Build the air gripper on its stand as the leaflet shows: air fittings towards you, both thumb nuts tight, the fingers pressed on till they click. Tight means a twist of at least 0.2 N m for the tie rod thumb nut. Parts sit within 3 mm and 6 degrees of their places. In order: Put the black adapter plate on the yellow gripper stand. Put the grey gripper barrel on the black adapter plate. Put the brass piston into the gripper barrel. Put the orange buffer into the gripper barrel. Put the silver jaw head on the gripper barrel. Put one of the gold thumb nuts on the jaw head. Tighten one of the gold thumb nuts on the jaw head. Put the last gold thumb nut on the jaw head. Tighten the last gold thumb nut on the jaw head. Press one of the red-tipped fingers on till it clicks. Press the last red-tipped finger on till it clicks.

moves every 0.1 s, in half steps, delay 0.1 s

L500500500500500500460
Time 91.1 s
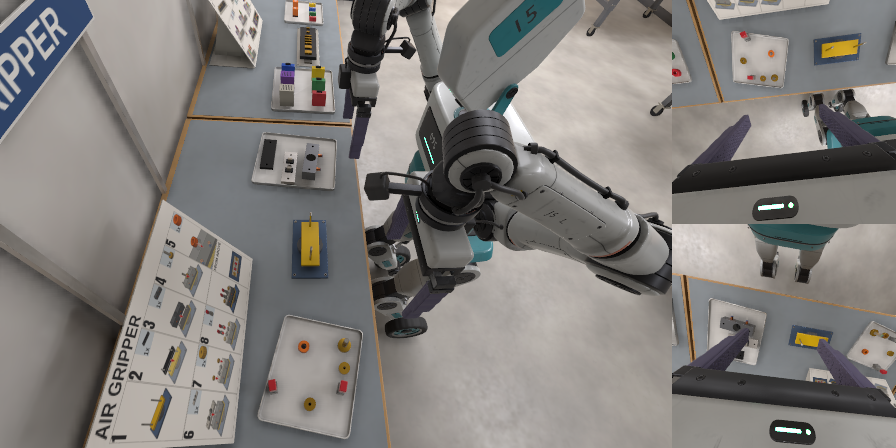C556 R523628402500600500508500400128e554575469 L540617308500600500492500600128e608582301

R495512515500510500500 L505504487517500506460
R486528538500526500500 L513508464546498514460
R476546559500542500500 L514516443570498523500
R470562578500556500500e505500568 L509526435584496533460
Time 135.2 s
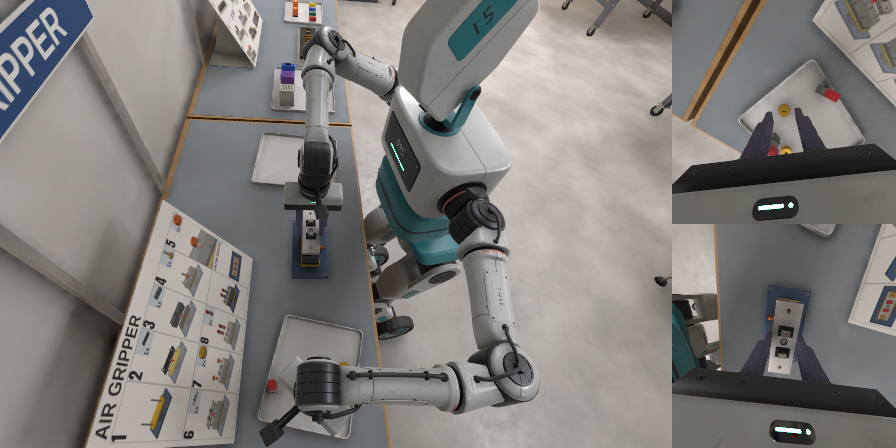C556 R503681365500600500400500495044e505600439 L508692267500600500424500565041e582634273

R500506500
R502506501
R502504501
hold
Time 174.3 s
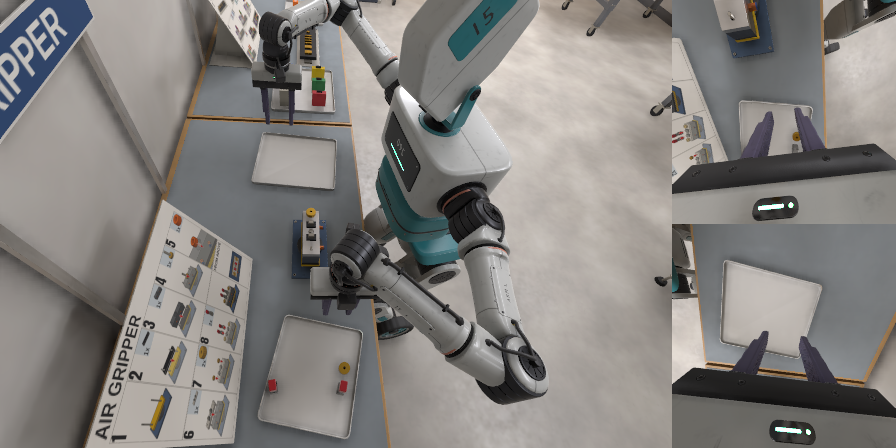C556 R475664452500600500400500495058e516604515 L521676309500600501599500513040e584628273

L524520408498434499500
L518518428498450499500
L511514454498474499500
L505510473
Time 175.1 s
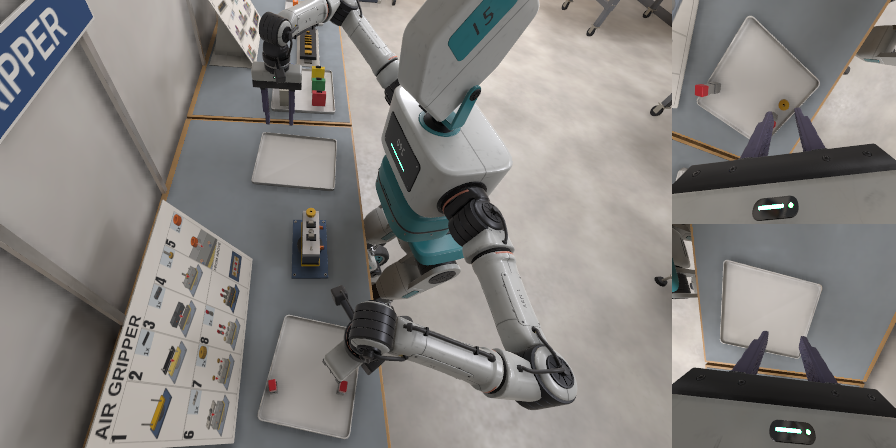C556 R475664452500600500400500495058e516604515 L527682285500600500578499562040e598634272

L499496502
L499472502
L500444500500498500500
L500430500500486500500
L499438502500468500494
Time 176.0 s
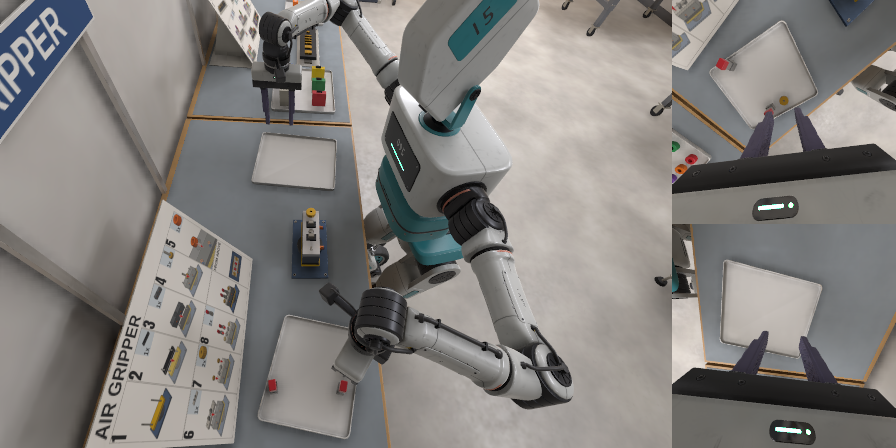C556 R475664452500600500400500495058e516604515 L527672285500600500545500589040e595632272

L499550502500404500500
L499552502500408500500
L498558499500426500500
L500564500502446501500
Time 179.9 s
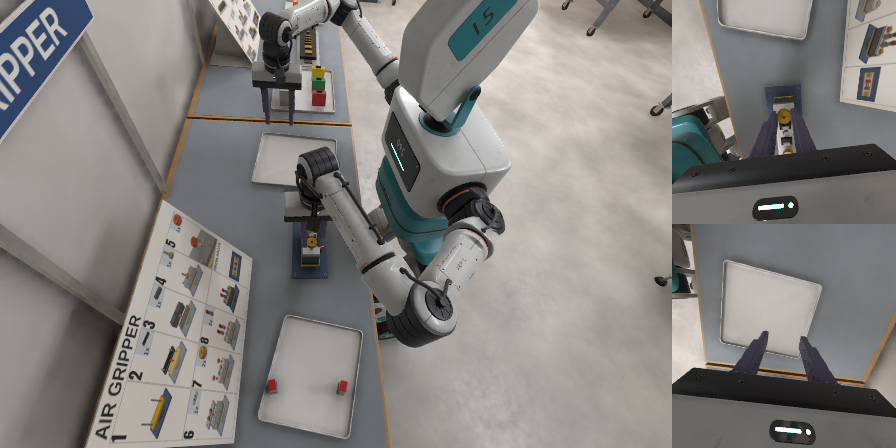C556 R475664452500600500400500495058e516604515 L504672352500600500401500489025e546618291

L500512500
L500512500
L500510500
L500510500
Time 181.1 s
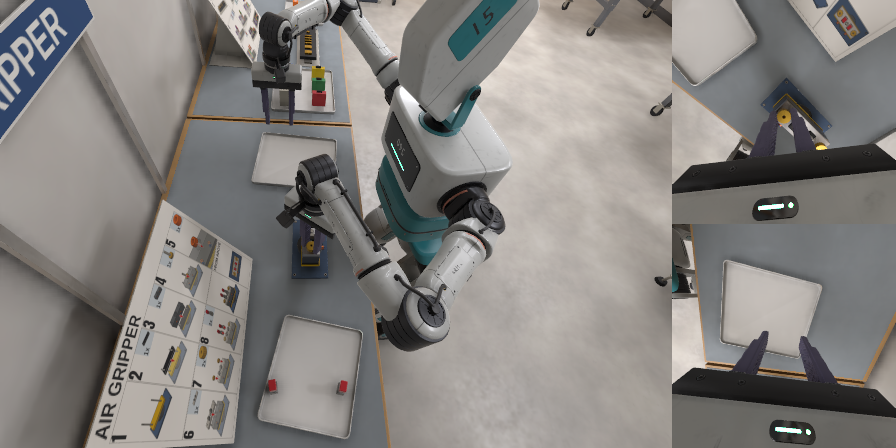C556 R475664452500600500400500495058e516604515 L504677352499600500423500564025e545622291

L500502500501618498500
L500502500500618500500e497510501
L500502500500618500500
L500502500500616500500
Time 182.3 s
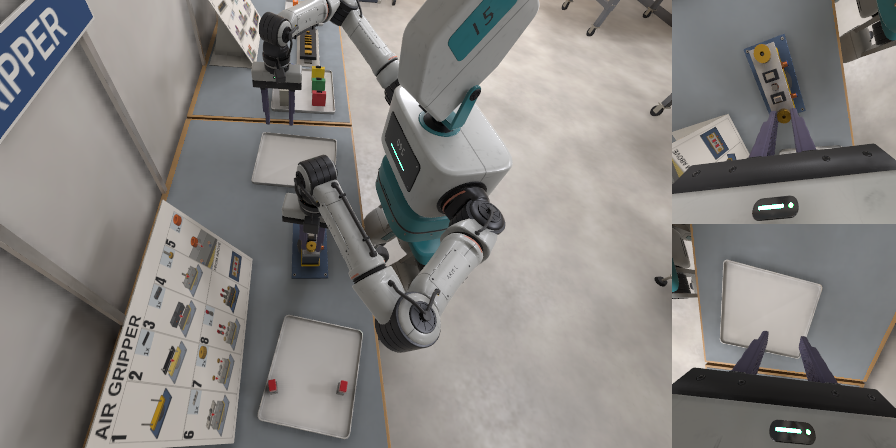C556 R475664452500600500400500495058e516604515 L504677352500600501597500478025e544628291

L501502498500618500500
L500502500500618500500e497504501
L500502500499618502500e502488501
L500502500499618502500e503492499
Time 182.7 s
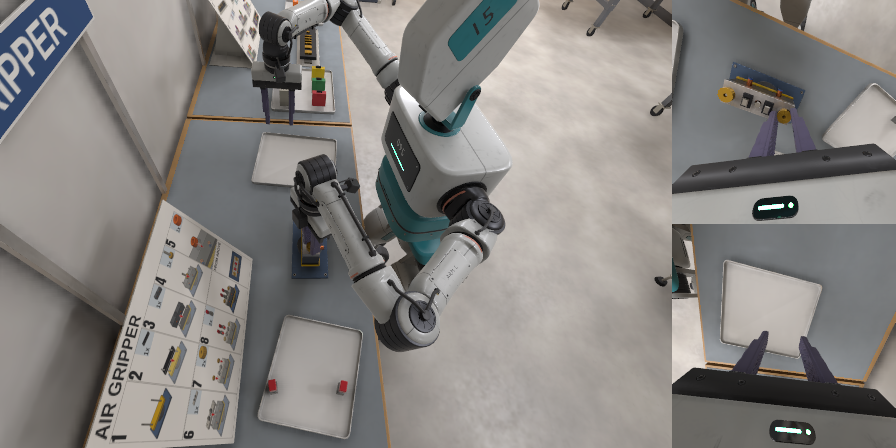C556 R475664452500600500400500495058e516604515 L504677352501600500544500410025e544627291

L500502500500618500500
L500502500500614500500
L500502500500604500500e497510501
L500502500500588500500
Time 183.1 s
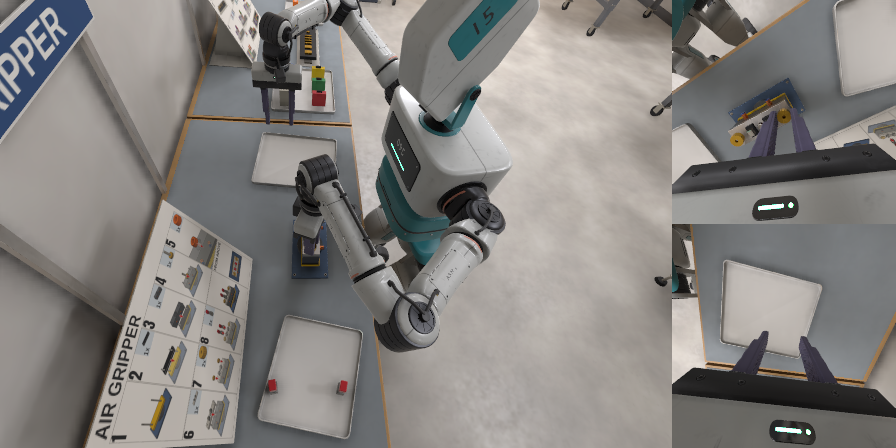C556 R475664452500600500400500495058e516604515 L504677352500600500460500408025e544628291

L500502500500552500500
L500502500500518500500
hold
hold
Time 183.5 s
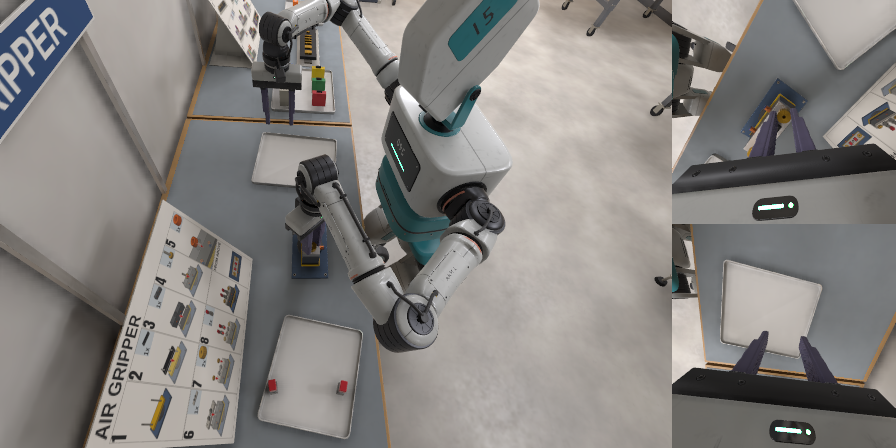C556 R475664452500600500400500495058e516604515 L504677352500600500433500426025e543629291

L500502500498500499510
L500502500498500499508
hold
hold
hold
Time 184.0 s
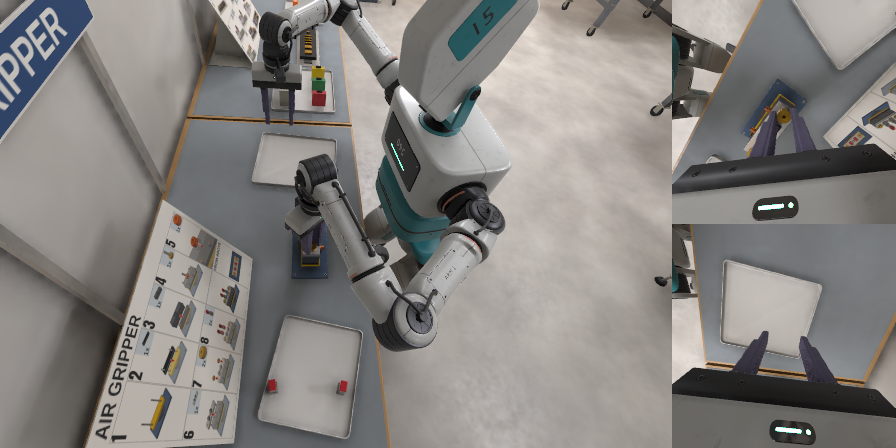C556 R475664452500600500400500495058e516604515 L504677352500600499432500426025e543629291

hold
L500496500502480501500
L500490500502446501500
L500488500500416500500e504478500
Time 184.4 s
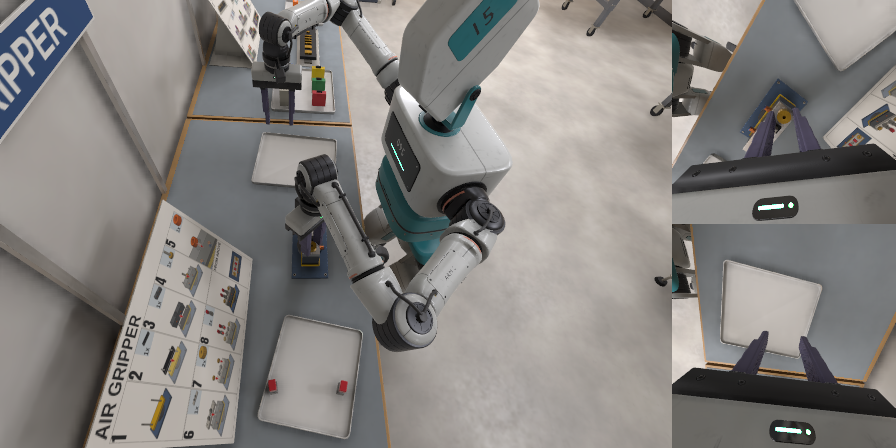C556 R475664452500600500400500495058e516604515 L504677352500600500437500422033e543629291

L500490500498396499500
L497494501500388500500
L500498500500386500500
L500500500500386500500e505486498
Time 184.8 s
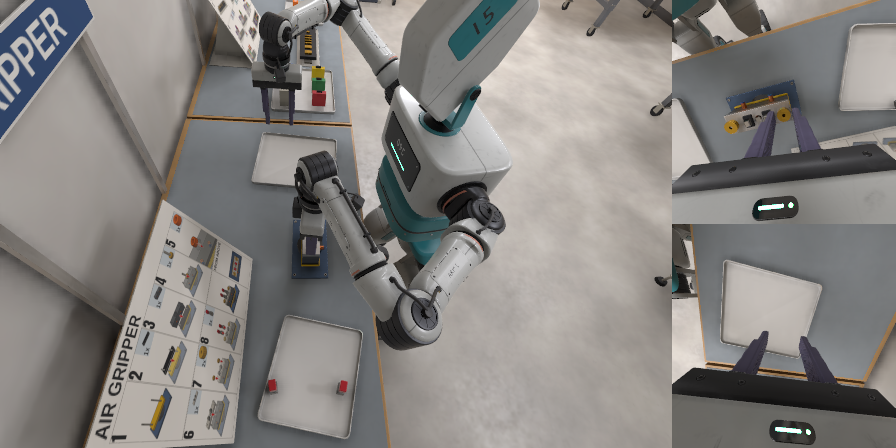C556 R475664452500600500400500495058e516604515 L504675352500600500505500400033e544625291

L500500500500386500500
L500500500500386500500
L500500500500386500500e507482499
L500500500500386500500
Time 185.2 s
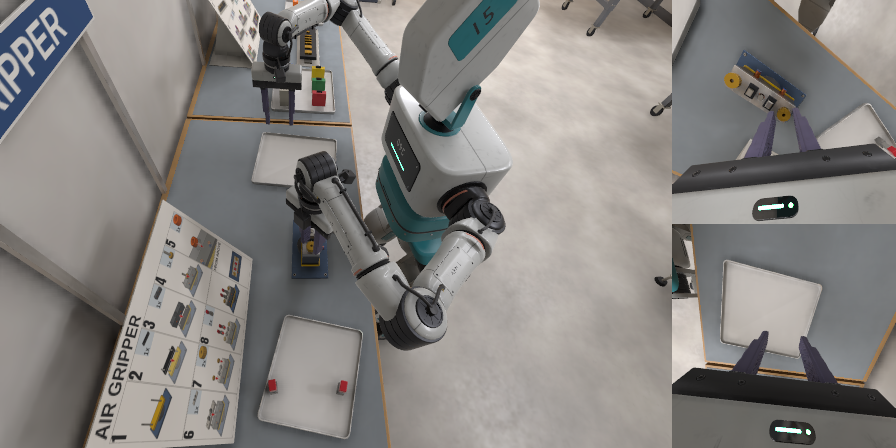C556 R475664452500600500400500495058e516604515 L504675352501600500579500439033e545623291

L500498500500384500500
L500500500500384500500e506482501
L500500500500386500500
L500498500500386500500
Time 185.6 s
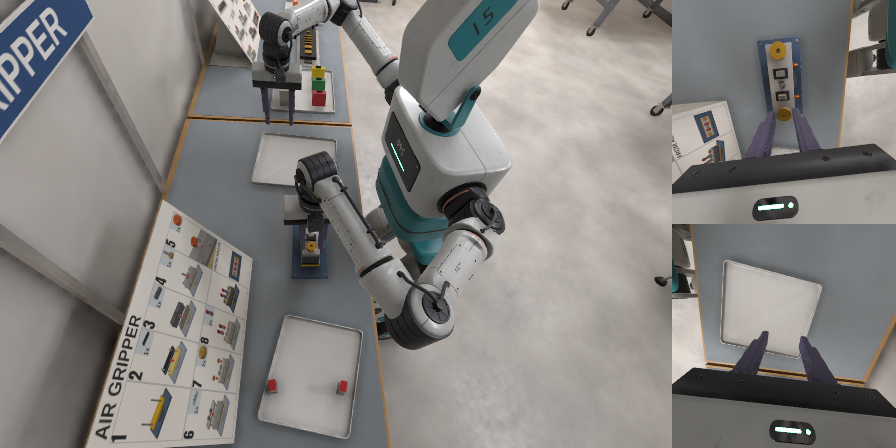C556 R475664452500600500400500495058e516604515 L504675352500600500598500522033e546619291

L500500500500386500500
L500500500500386500500e508478502
L500500500500386500500
L500498500500386500500
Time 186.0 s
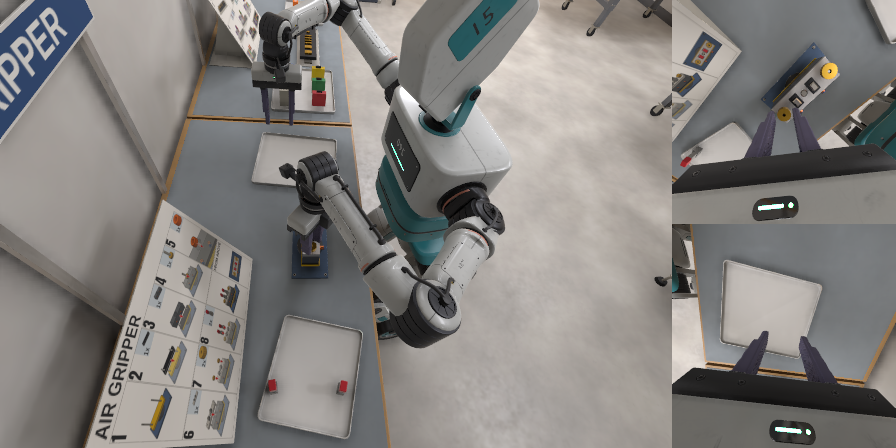C556 R475664452500600500400500495058e516604515 L504675352500600500547500588033e548615291

L500500500500386500500
L500500500500386500500e507480504
L500500500500386500500
L499500502502386501500
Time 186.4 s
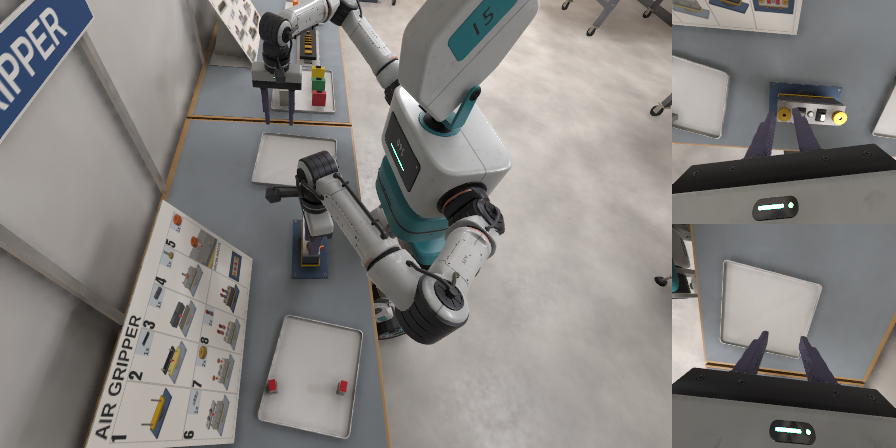C556 R475664452500600500400500495058e516604515 L504675352500600500463500593033e549611292

L500504500502386501500e507482504
L501508498500392500500
L500510500500404500500
L499510502500430500468
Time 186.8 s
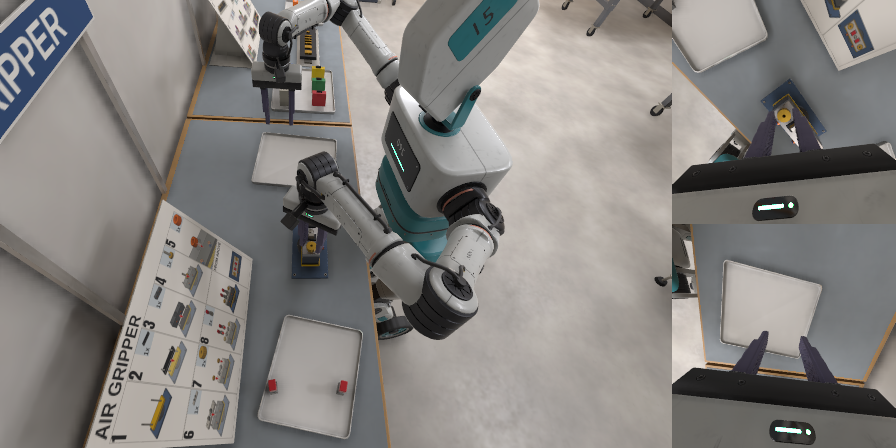C556 R475664452500600500400500495058e516604515 L504676352500600500406500533033e550608293

L500506500500468500500
hold
L500500500502500501500
L500500500500520500500e503498499
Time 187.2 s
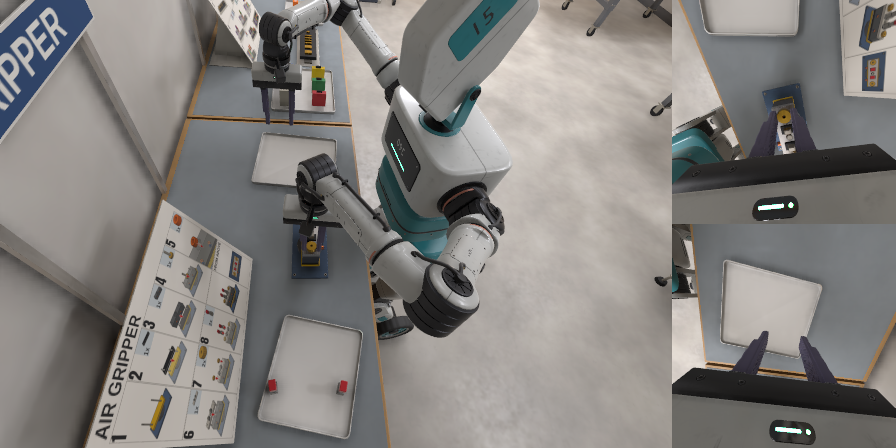C556 R475664452500600500400500495058e516604515 L504677352500600500400500502025e550607293

L500500500500554500500
L500500500500584500500
L500500500500604500500e497516494
L500500500500612500500
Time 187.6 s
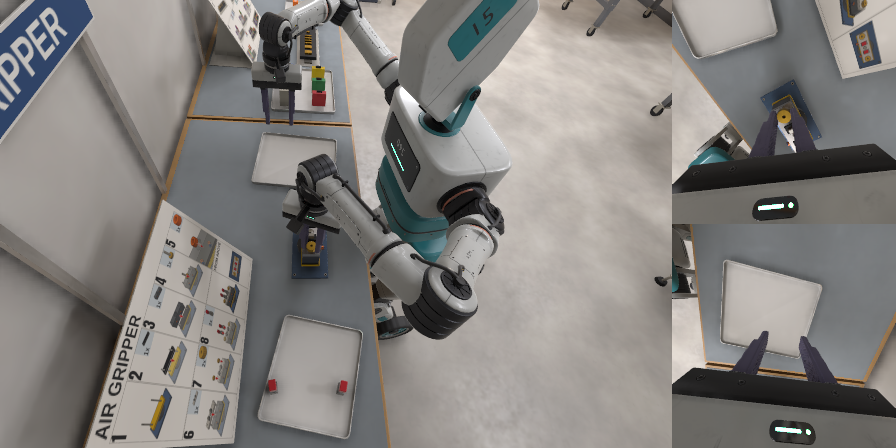C556 R475664452500600500400500495058e516604515 L504677352500600500407500538025e550609293

L500500500500614500500
L500500500500614500500e496516495
L500500500500614500500
L500500500500614500500
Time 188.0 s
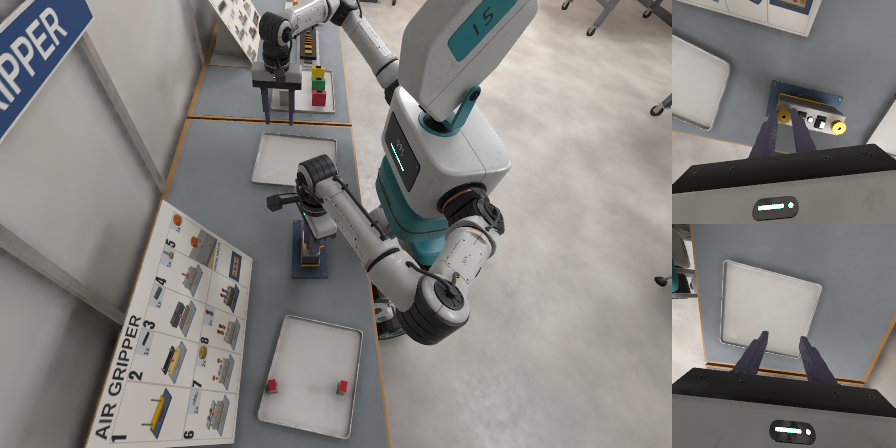C556 R475664452500600500400500495058e516604515 L504677352500600500468500595025e549613292

L500500500500614500500e495516497
L500500500500614500500
L500500500500614500500
L500500500500614500500e496512500
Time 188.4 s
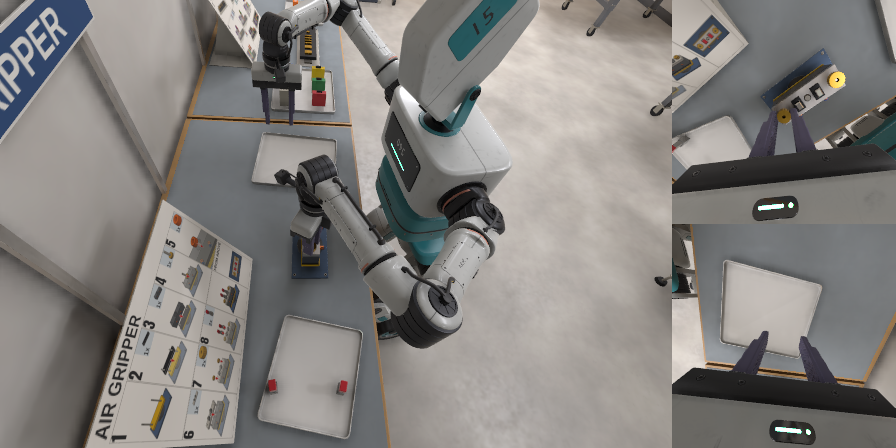C556 R475664452500600500400500495058e516604515 L504677352500600500552500586025e547616291

L500500500500616500500
L500500500500616500500
L500500500500614500500
L500500500500614500500e495510502
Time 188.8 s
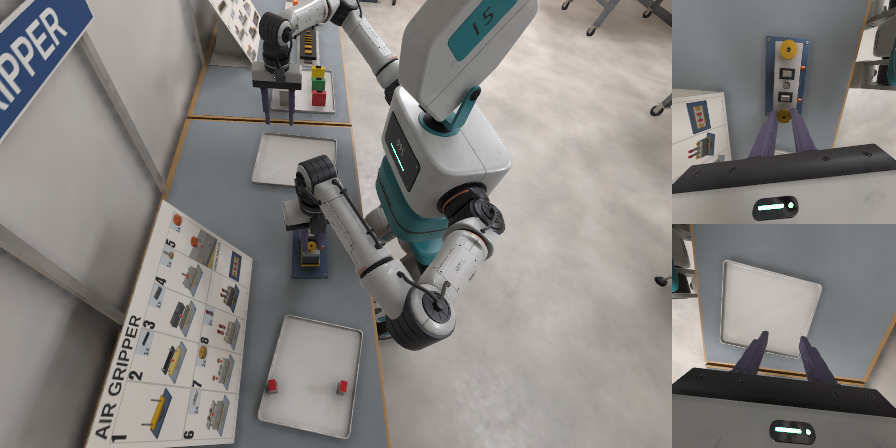C556 R475664452500600500400500495058e516604515 L504677352500600500599500516025e546620291

L500500500500614500500
L500500500500614500500
L500500500500614500500e496514500
L500500500500614500500
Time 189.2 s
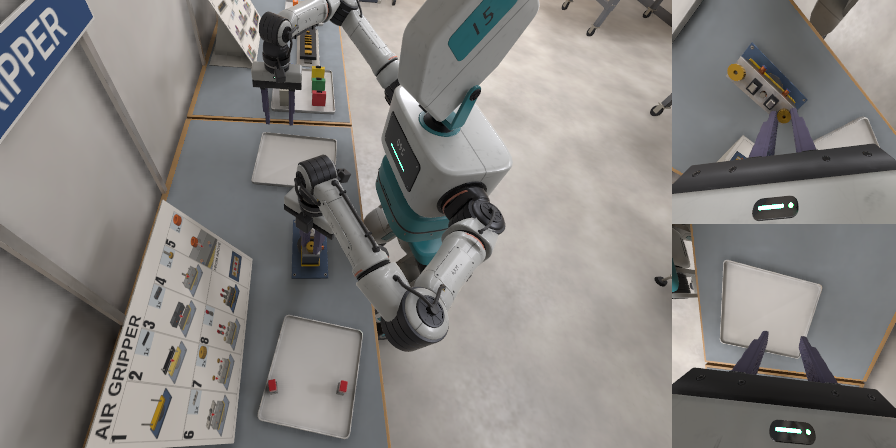C556 R475664452500600500400500495058e516604515 L504677352500600500576500435025e545623291

L500500500500616500500e498508499
L500502500500616500500
L500502500500614500500
L500502500500608500500
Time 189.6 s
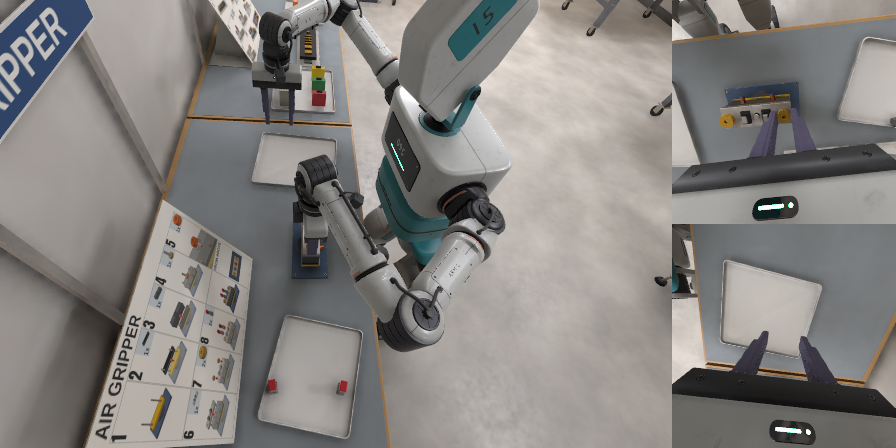C556 R475664452500600500400500495058e516604515 L504677352500600500499500400025e544626291

L500500500500596500500e497508501
L500500500500568500500
L500500500500532500500
hold
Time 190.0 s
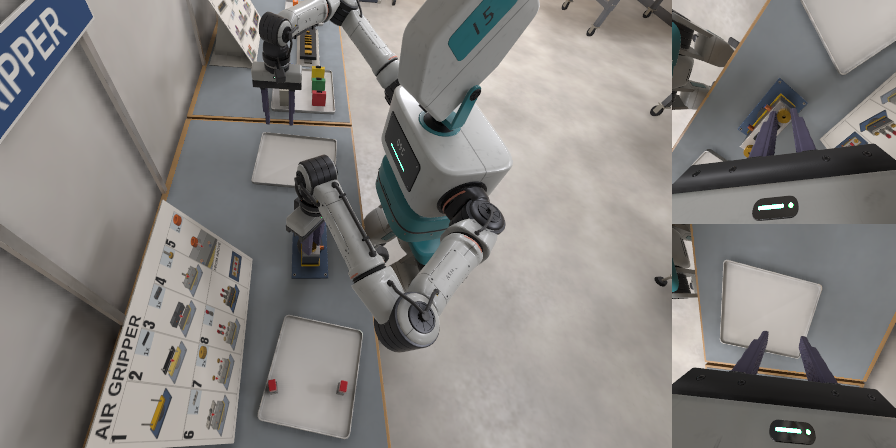C556 R475664452500600500400500495058e516604515 L504677352500600500436500423025e543628291

hold
L500500500500500500510
L500500500500500500507
hold
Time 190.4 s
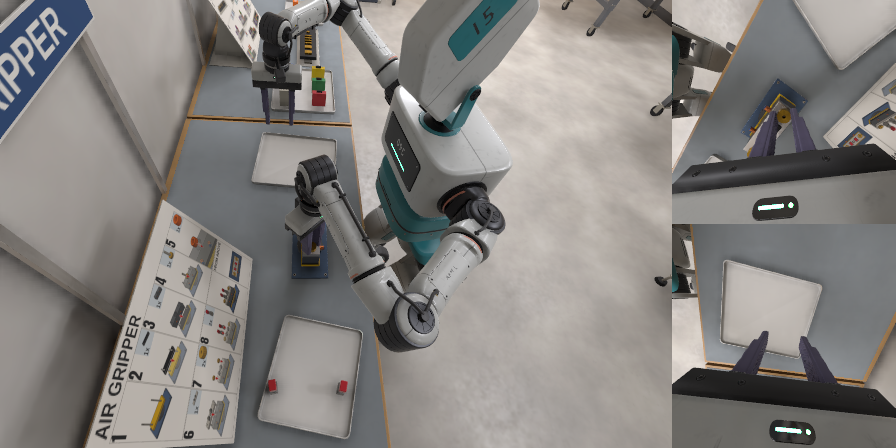C556 R475664452500600500400500495058e516604515 L504677352500600500433500426025e543628291

hold
L500500500500494500500
L500494500500464500500
L500488500500430500500
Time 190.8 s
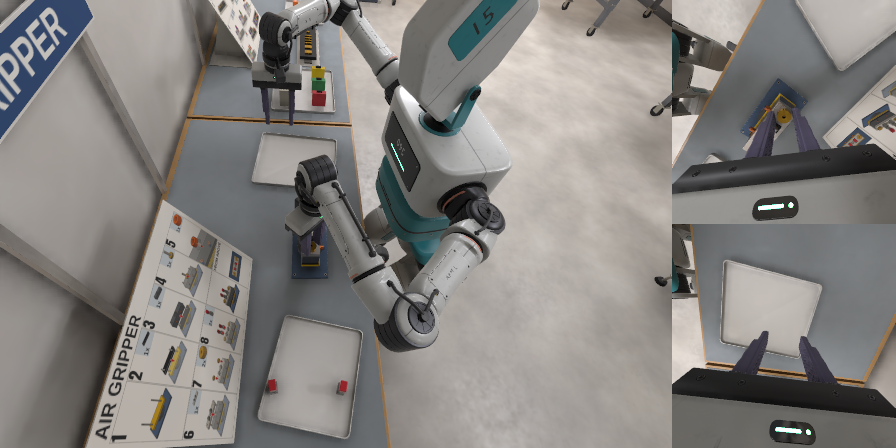C556 R475664452500600500400500495058e516604515 L504677352500600500437500422032e543628291

L500488500500406500500e504480500
L500492500500392500500e504480502
L500498500500386500500e504484500
L500500500500386500500
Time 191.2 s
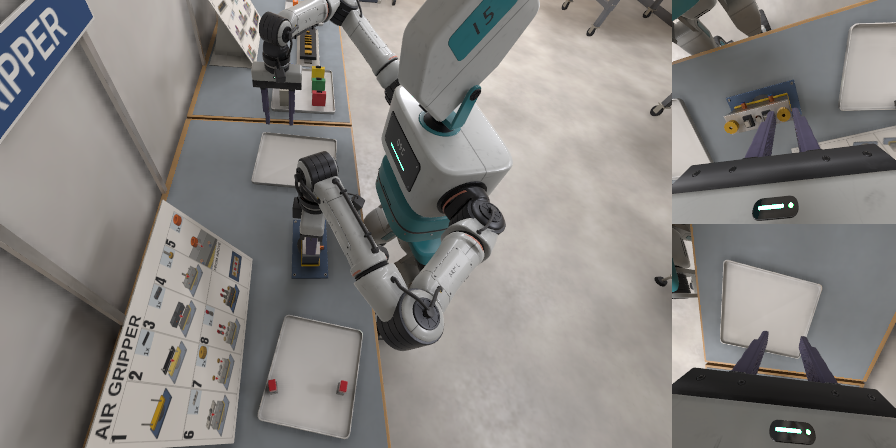C556 R475664452500600500400500495058e516604515 L504675352500600500505500400032e544625291

L500500500500386500500
L500500500500384500500e507482499
L500500500500384500500
L500498500500386500500
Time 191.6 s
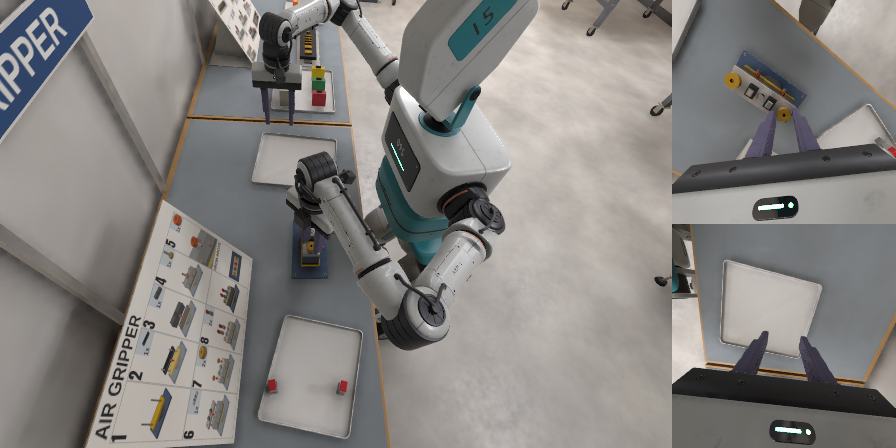C556 R475664452500600500400500495058e516604515 L504675352500600500580500440032e545622291

L500500500500386500500
L500500500500386500500e506482501
L500500500500386500500
L500500500500386500500
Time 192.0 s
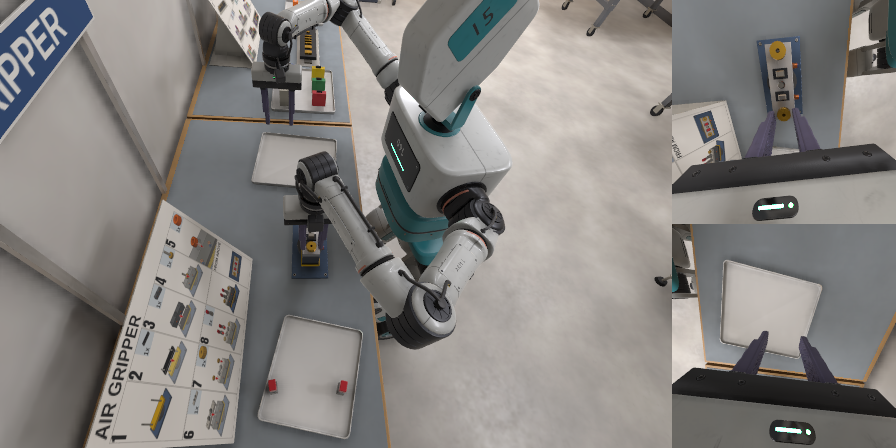C556 R475664452500600500400500495058e516604515 L504675352500600500598500522032e546619291

L500500500500386500500e506482501
L500500500500386500500
L500500500500386500500e508480502
L500500500501386498500
